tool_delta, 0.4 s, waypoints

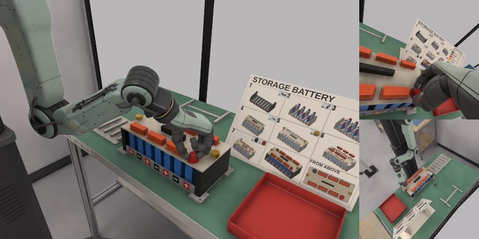R 41 420 552, 5 100 2, 94 -6 33, 18, tips 19 38 148, 31 76 150, 8 75 150, -13 49 77. Base. Camera 1414, 1 49 87, 100 -2 0

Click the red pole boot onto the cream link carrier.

R500500491500500500508t500495500i500504500m500504500r500500503 B500500500
